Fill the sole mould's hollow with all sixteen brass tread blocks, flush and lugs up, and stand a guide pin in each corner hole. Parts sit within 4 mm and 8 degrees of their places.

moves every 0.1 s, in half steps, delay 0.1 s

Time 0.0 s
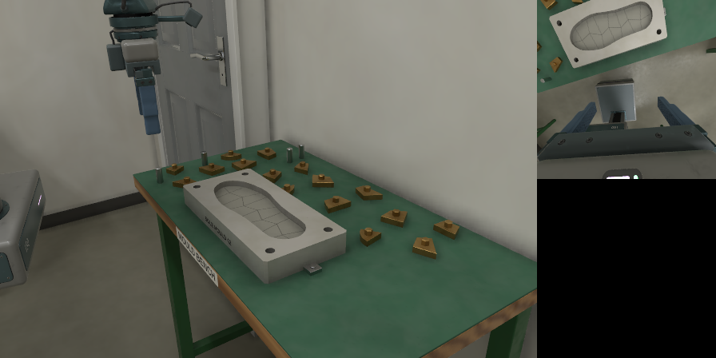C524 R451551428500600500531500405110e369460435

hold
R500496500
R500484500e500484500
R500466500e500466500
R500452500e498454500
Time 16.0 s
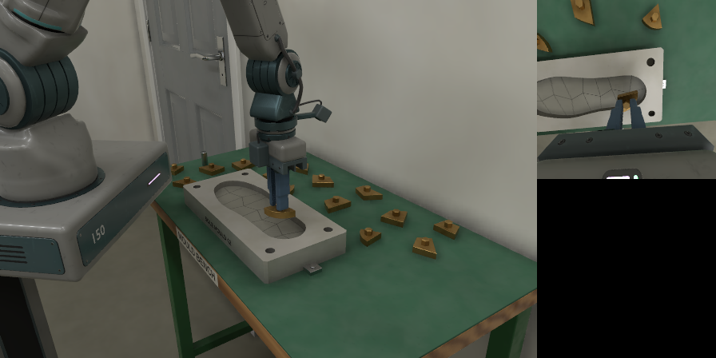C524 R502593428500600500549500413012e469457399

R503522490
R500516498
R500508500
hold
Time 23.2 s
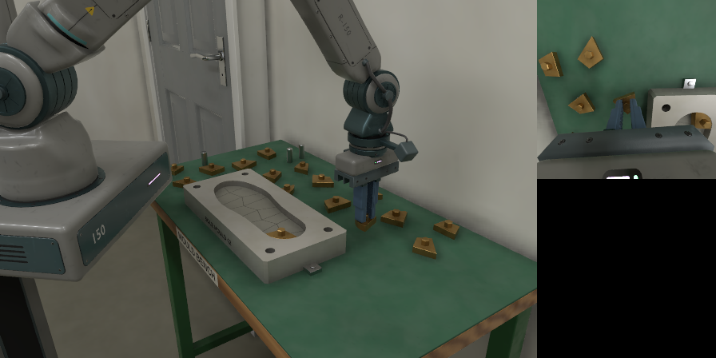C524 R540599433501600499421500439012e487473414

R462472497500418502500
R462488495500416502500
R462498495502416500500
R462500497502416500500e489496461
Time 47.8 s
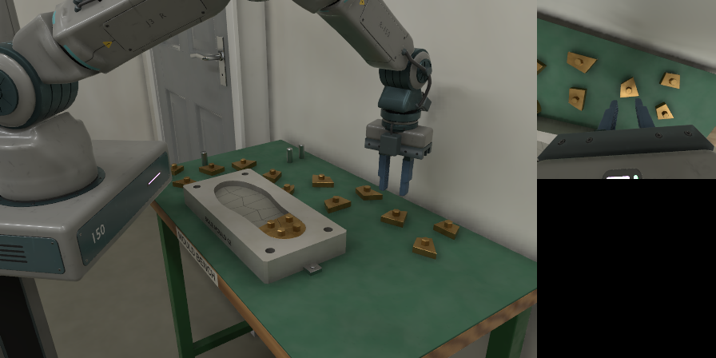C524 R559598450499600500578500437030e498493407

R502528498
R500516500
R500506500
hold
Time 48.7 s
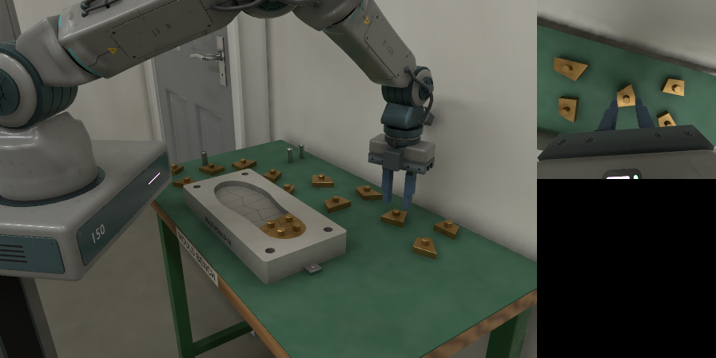C524 R560605450500600500577500436030e500497408

R500520500
R500524500500498500500
R500522500
R500514500
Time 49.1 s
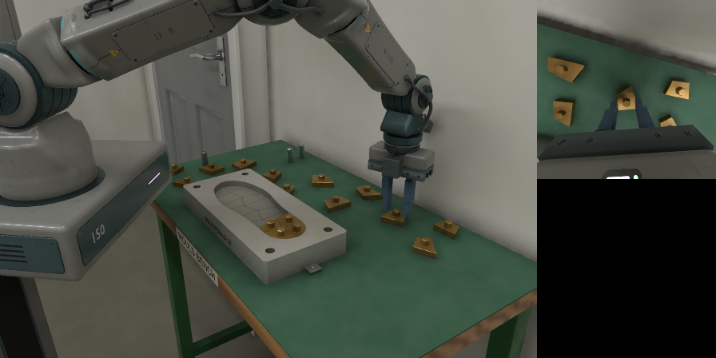C524 R560609450500600500577500437030e501499409

hold
hold
R500500500500500500470
hold
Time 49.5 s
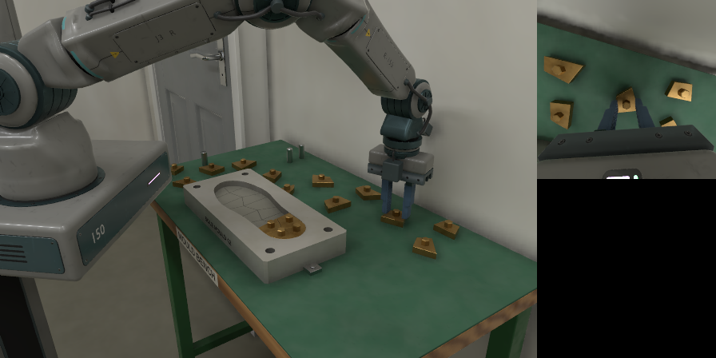C524 R560610450500600500578500437028e501500409

hold
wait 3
R492486497500502500500
R476470496500504500500
R445438491500508500500
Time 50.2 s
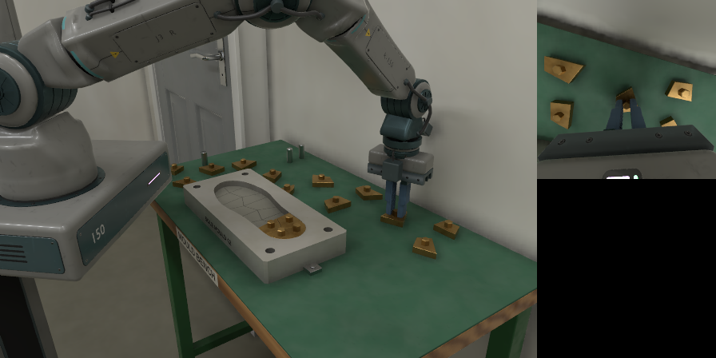C524 R559609450500600500577500437012e501499409

R413418484500512500500e448398471
R389418478500516500500e434388470
R376438477500518502500
R370466477500520502500
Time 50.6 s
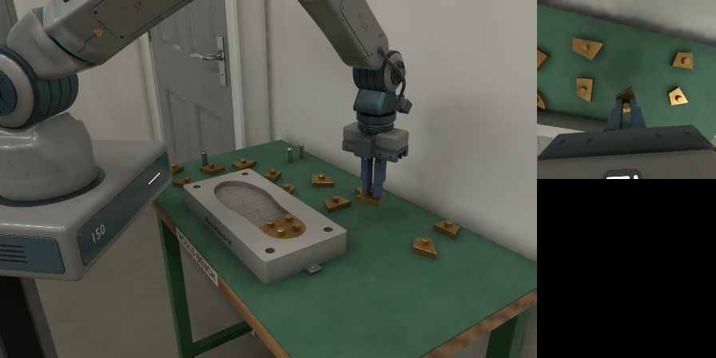C524 R544595447501600500572499430012e491481404

R370486477500520502500
R370496475500520502500
R372498475500520502500
R379498478500518502500
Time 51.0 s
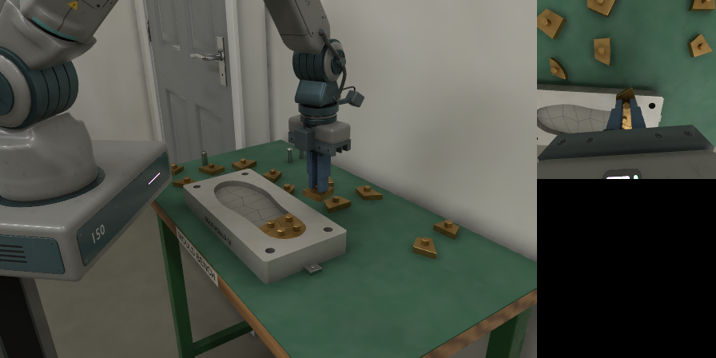C524 R517591442500600500561500421012e478464404

R395500481500516502500e456460516
R423510485500512500500e475478516
R451520490500508500500e494496520
R476528496
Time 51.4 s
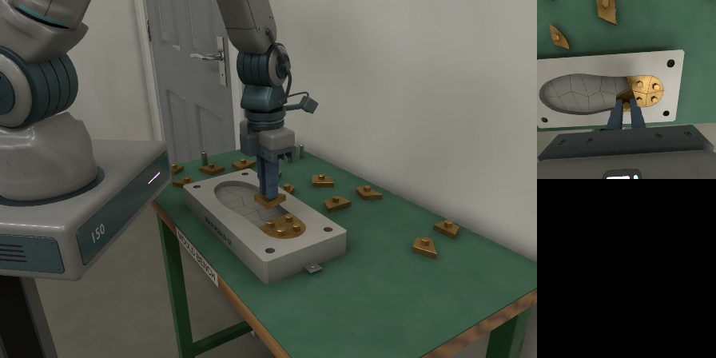C524 R496591438500600500552500414012e469455408

R492530499
R498524500
R500512500
R500504500
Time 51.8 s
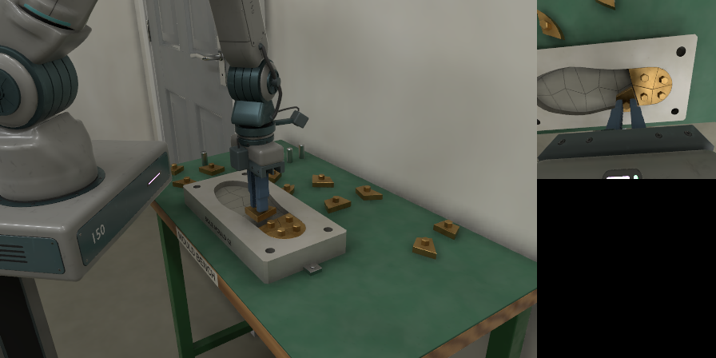C524 R493597438500600500550500414012e472457412

hold
hold
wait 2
R500502500
R500506500
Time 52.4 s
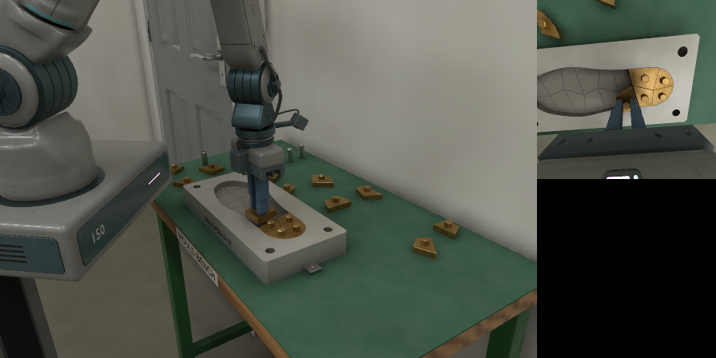C524 R493598438500600500551500414012e472458413

R500510500
R500510500
R500510498
R498510496
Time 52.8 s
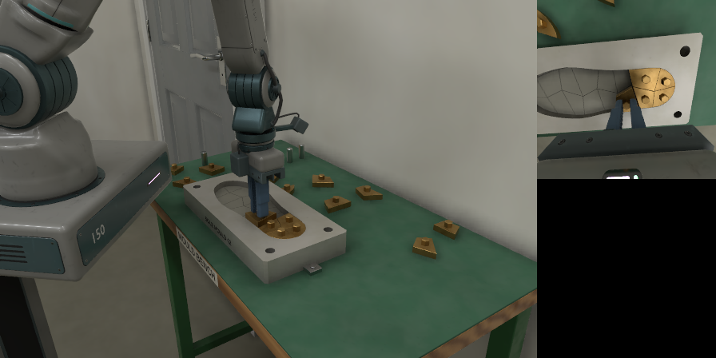C524 R493600438500600500551500414012e474459414

R498508496
R498506496
R500504496
R500504498
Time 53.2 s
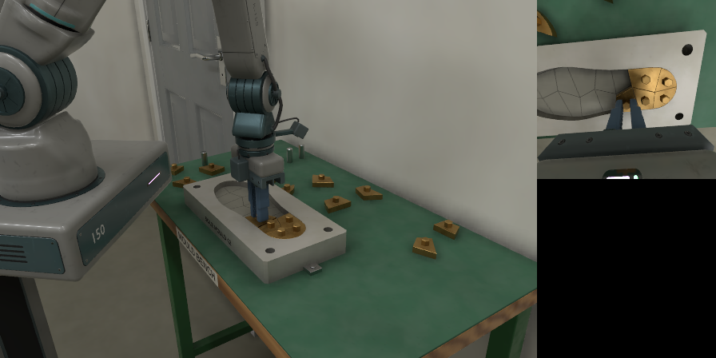C524 R493602437500600500551500414012e475460416

hold
hold
R500502498500500500510
R500502498500500500509
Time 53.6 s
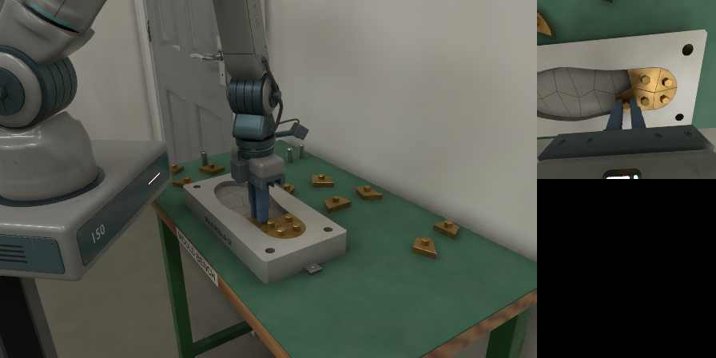C524 R493602437500600500551500414012e475460416

hold
hold
R498496500
R500484500
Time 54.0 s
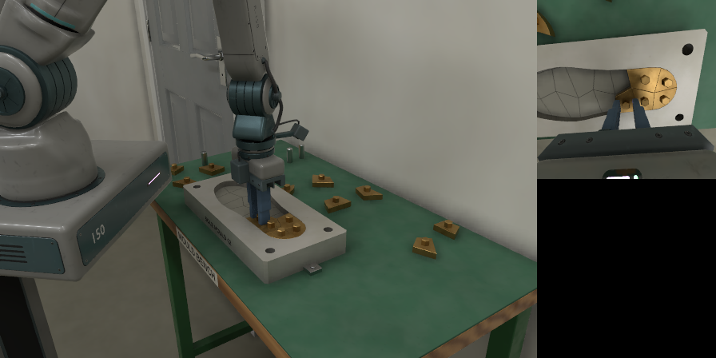C524 R493602437500600500551500414021e475460416

R502470502
R510460501500498500500
R524460500500496500509
R562472499500490500500
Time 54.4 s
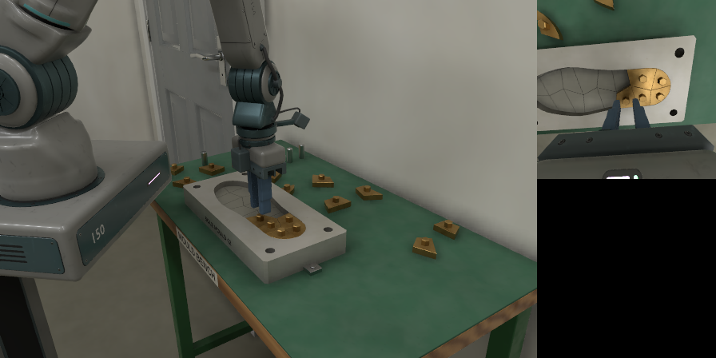C524 R494596437500600500551500414022e472457412

R598488502500484500500
R624500503500480500500
R632500501500480500500e554562456
R637500500500478500500
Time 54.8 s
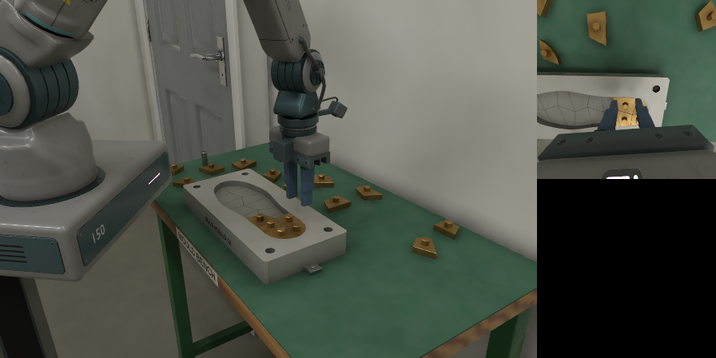C524 R515594437500600500561500421030e476462403

R639500498500478500500
R639500500500478498500
R638500502500478498500
R639500500500478498500
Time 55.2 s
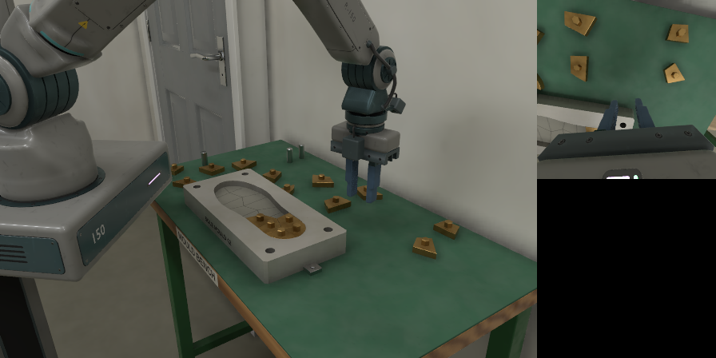C524 R543594437499600500573500431030e487477397

R638502502500478498500
R630504503500478498500e552598529
R614510502498480498500e545598536
R586524499498486498500
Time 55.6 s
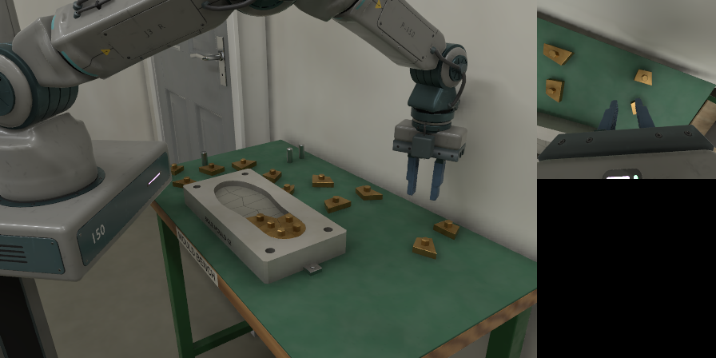C524 R570594437499600500583501444030e498496401

R556538501498492498500
R528544502500496498500
R512540501
R504528500
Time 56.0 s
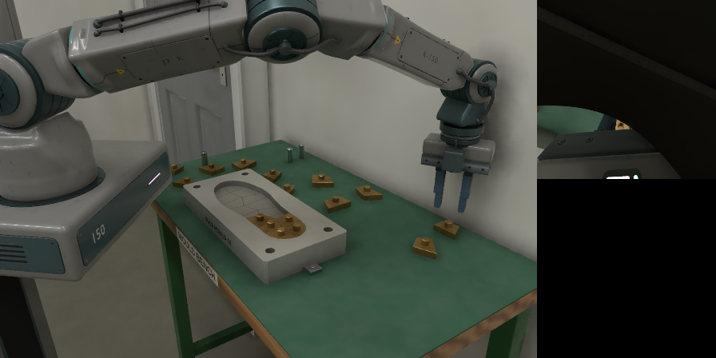C524 R581602437499600500586501448030e504511407

R500514500
R500504502
R500500500
hold
hold
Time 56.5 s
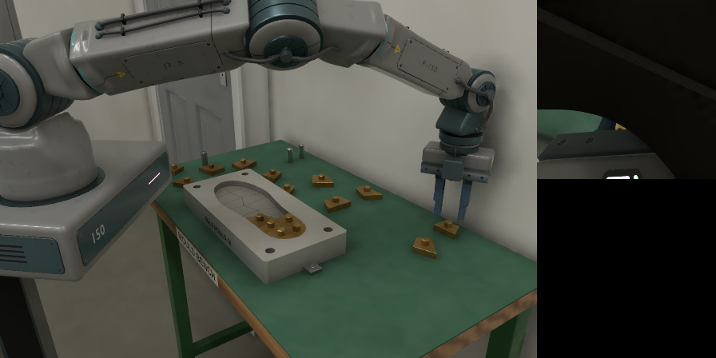C524 R581604437500600500586500448030e505514407

R500506500
R502514500
R502522502
R502524502
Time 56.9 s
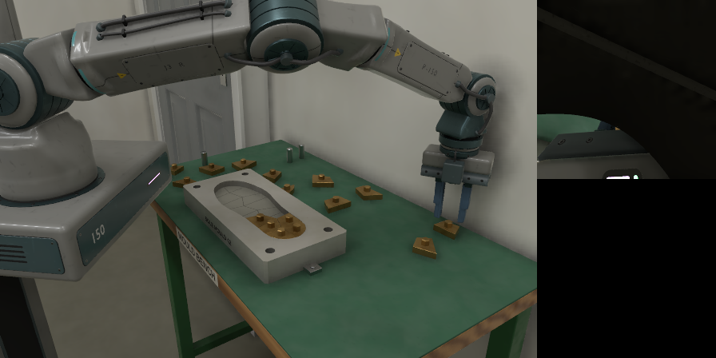C524 R581606437500600500586500448030e505515408

R500520500
R500512500
R500504500
hold
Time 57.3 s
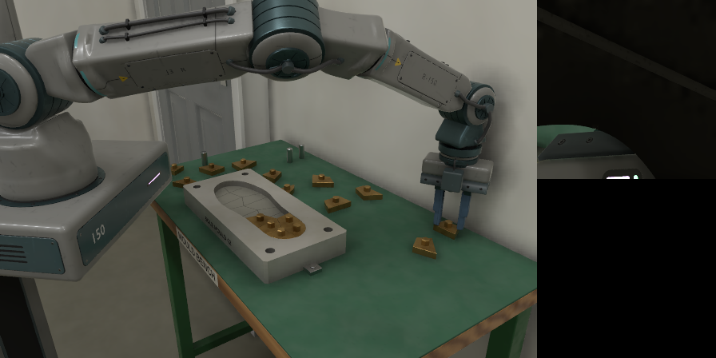C524 R581610438500600500586500448030e505517408

R500500500500502500470
hold
hold
hold
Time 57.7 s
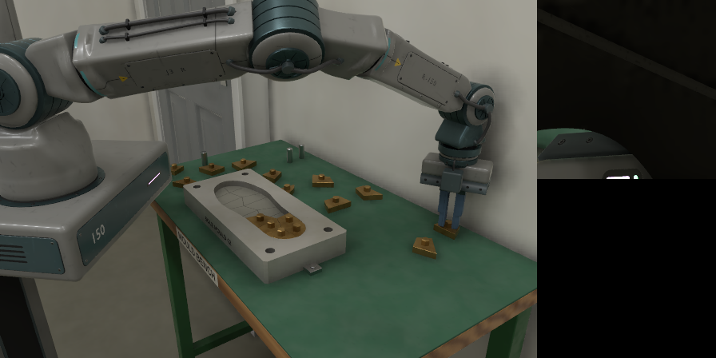C524 R581610438500600500585500448012e505518409

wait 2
R490486501500504500500
R478470502500512500500
R445438505500530500500
R413416509500548500500
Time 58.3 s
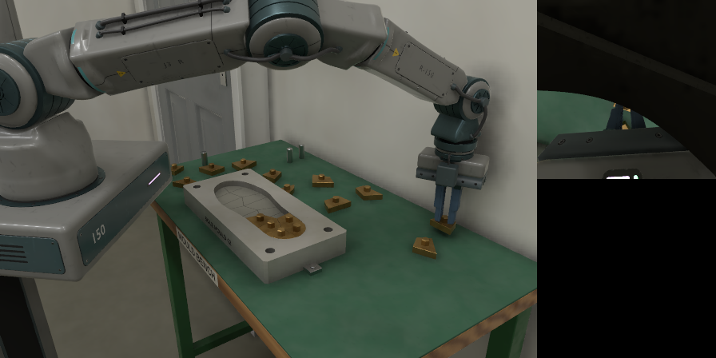C524 R578606438500600500582500443012e505513407

R387416510500560500500e444358469
R373434511500568502500e439370483
R368462513500570502500
R366482513500570502500
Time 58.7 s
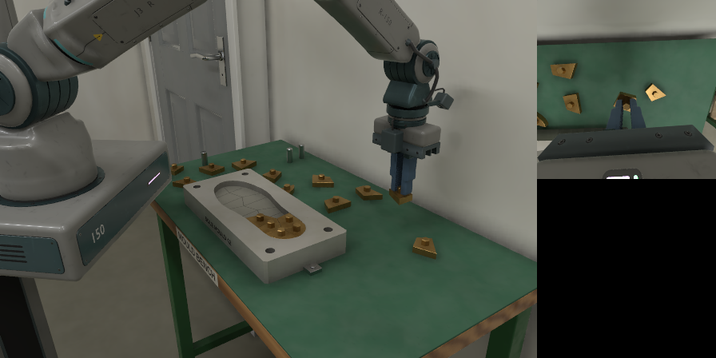C524 R555591440501600499550499413012e494486402

R367496511502570502500
R369500511502572502500
R369500511500572502500
R369498511500570502500
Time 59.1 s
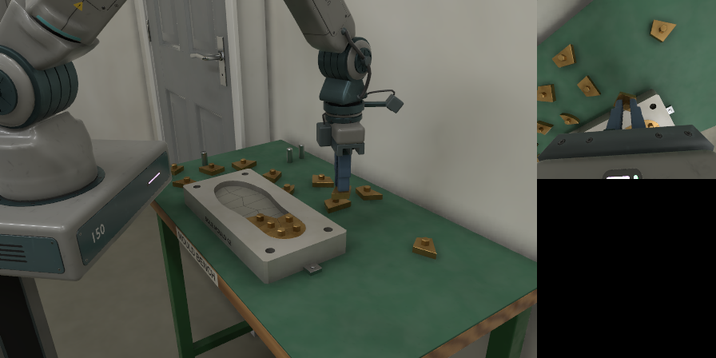C524 R528590443501600500501500400012e482467407

R379498510500564502500
R395500507500558502500e453462538
R423510505500542502500e473480530
R451522504500528500500e494496526
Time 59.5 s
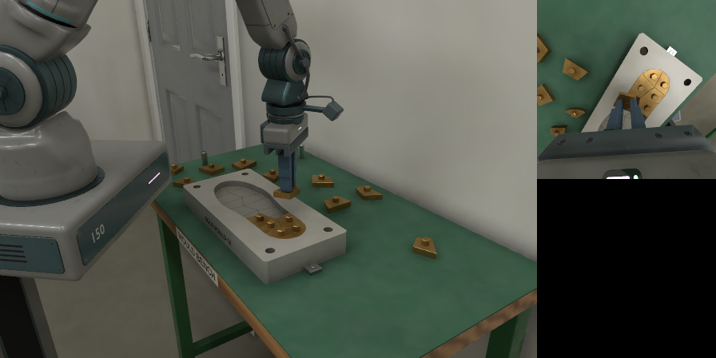C524 R505590445500600500458500409012e471456417

R476532500500514500500e512510523
R490534499
R500524500
R502514500
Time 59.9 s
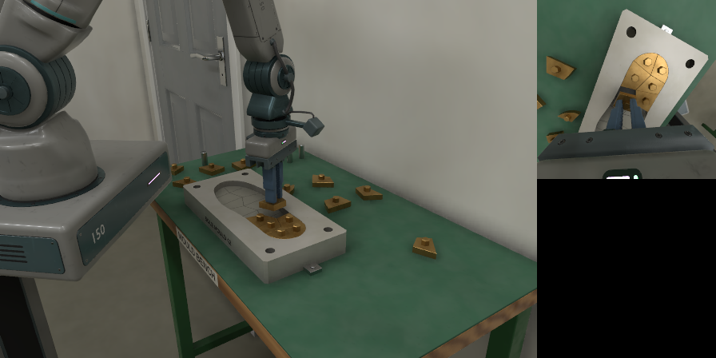C524 R500597445500600500450500413012e472457422

hold
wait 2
R498500500
R498504500
R500508500
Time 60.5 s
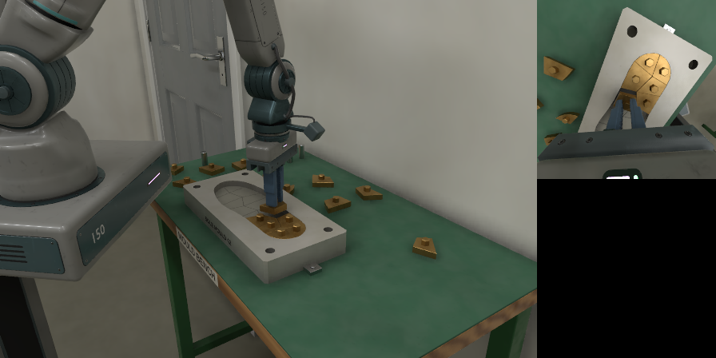C524 R500598445500600500450500413012e473458423

R500510500
R502510500
R502508498
R504508496
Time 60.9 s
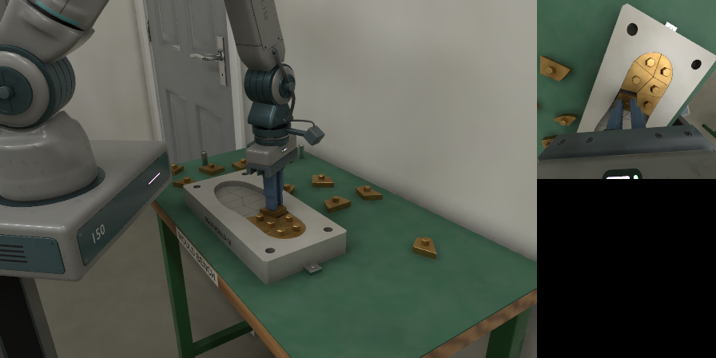C524 R500600445500600500450500413012e474460424

R505508494
R505508494
R502506496
hold
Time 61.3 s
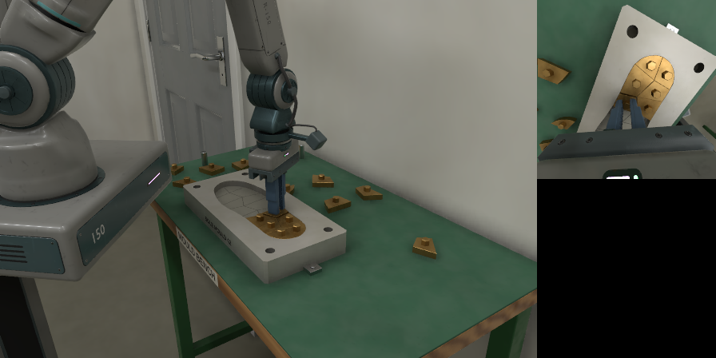C524 R501602444500600500451500413012e476461424

hold
R500502500500500500510
R500502500500500500509
hold
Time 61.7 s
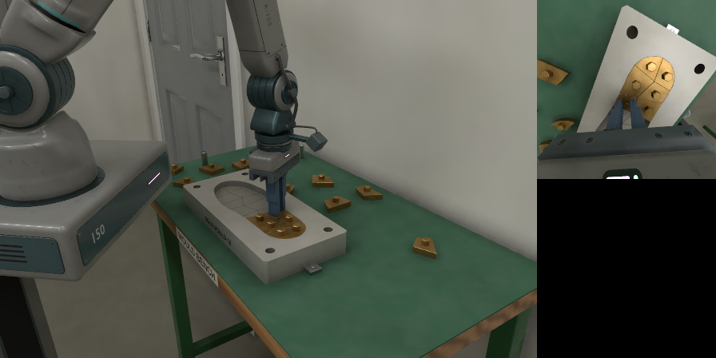C524 R501602444500600500451500413022e476461424

hold
R500496498
R500484500
R498470502
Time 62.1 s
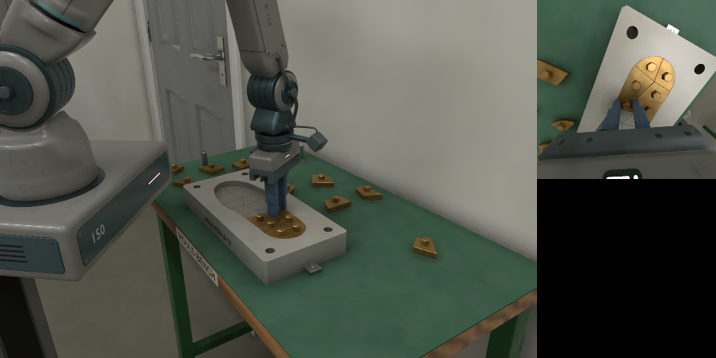C524 R501602444500600500450500413021e476461424

R497464508500498500500
R498464520500494500509
R500478552500488500500
R499490582500480500500
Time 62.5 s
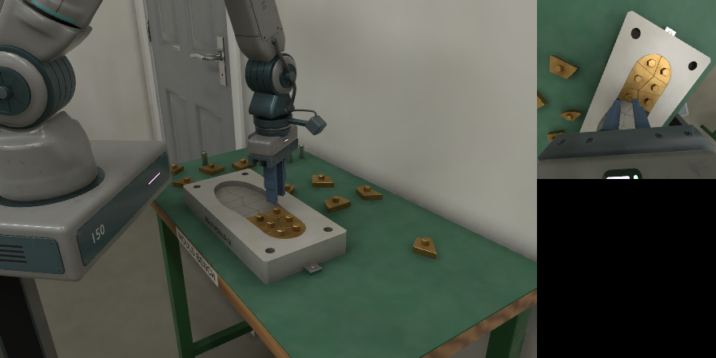C524 R501595447500600500453500412021e472457422

R497500610500474502500
R498500620500470500500
R497500626500470500500e515526558
R497500626500470500500
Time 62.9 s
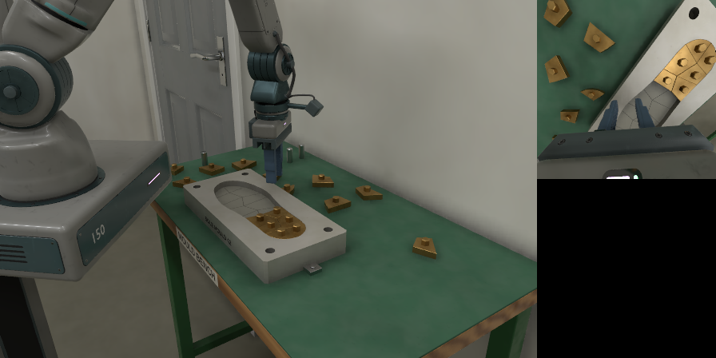C524 R501595469500600500470500404030e473460433

R497500626500468500500
R497500624502468500500
R496500614502472500500
R498506598500476500500
